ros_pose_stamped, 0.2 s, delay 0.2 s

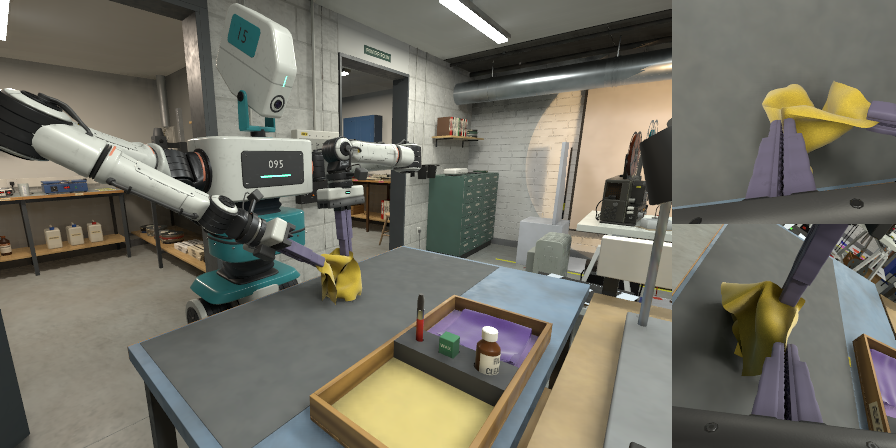R 344 -32 120, 21 82 -53, 93 0 37, 2. L 343 70 124, 11 0 -99, -1 -100 0, 2. Base. Camera 892 -532 364, -68 70 -20, 72 70 -1
right_pose: {position: {x: 0.3443, y: -0.0323, z: 0.1200}, orientation: {x: -0.553, y: -0.677, z: -0.441, w: 0.205}}
right_gripper: {position: 0.0023}
left_pose: {position: {x: 0.3430, y: 0.0697, z: 0.1238}, orientation: {x: -0.998, y: 0.004, z: -0.055, w: 0.001}}
left_gripper: {position: 0.0020}
base: {forward: 0.0000, left: 0.0000, turn_left: 0.000}

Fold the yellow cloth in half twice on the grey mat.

right_pose: {position: {x: 0.3626, y: -0.0544, z: 0.0986}, orientation: {x: -0.555, y: -0.684, z: -0.440, w: 0.176}}
right_gripper: {position: 0.0036}
left_pose: {position: {x: 0.3629, y: 0.0469, z: 0.1009}, orientation: {x: -0.999, y: 0.002, z: -0.039, w: 0.003}}
left_gripper: {position: 0.0034}
base: {forward: -0.0001, left: 0.0000, turn_left: 0.000}
